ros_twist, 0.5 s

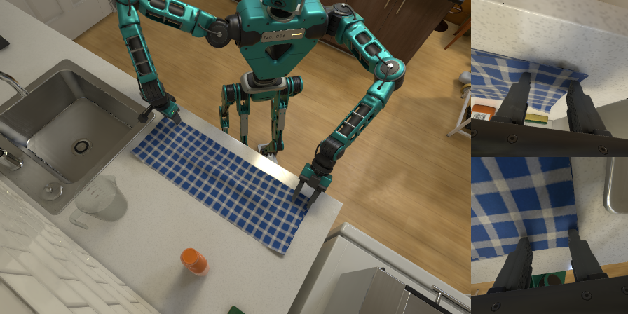R 200 -436 17, -15 15 -98, -70 -71 0, 46. L 622 -26 21, 48 -42 -77, 66 75 0, 46. Camera 865 -345 933, -44 12 -89, 19 98 4

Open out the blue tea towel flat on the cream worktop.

right_twist: {linear: {x: -0.018, y: 0.029, z: 0.046}, angular: {x: -0.06, y: -0.05, z: 0.00}}
right_gripper: {position: 0.046}
left_twist: {linear: {x: -0.044, y: 0.026, z: 0.037}, angular: {x: 0.00, y: 0.00, z: 0.00}}
left_gripper: {position: 0.046}
